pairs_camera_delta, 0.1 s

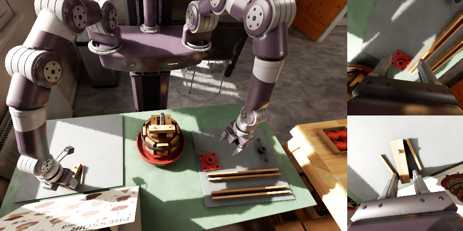R -419 270 668, -9 60 80, 99 16 -1, 42. L 240 129 721, -9 60 80, 50 72 -49, 70. Base. Camera 760, 9 -60 -80

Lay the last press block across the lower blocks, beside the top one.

R: position x=+0 y=+0 z=+0 grip=-34 | L: position x=+0 y=+0 z=+0 | base forward=+0 left=+0 turn_left=+0.0
